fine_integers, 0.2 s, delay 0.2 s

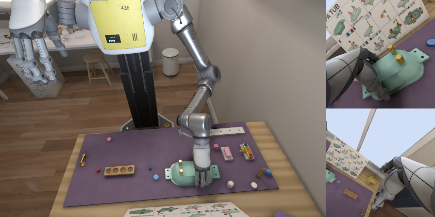R 555 -90 568, 0 0 -100, 100 0 0, 104, tips 9 -10 133, 25 112 135, 7 113 135, -11 113 131. L 633 294 39, 0 0 -100, -100 3 0, 104, tips 9 10 133, 25 -112 135, 6 -113 135, -11 -113 132. Base. Camera 947 163 780, -69 1 -72, 6 100 -5
55524,-9031,56835,-22211,-22216,37,10370,877,-990,13310,2489,11225,13492,652,11268,13534,-1139,11309,13134,63288,29422,3942,-21906,22495,14,10370,873,1027,13290,2514,-11225,13461,629,-11254,13522,-1142,-11291,13179,0,0,0

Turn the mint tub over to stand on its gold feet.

55536,-9015,56830,-22211,-22216,50,10370,827,-1440,13159,2489,11875,13242,653,11567,13385,-1139,11457,13085,63292,29355,3770,-21908,22481,-5,10370,891,986,13292,2437,-11220,13429,628,-11270,13521,-1144,-11307,13176,10,-5,-5
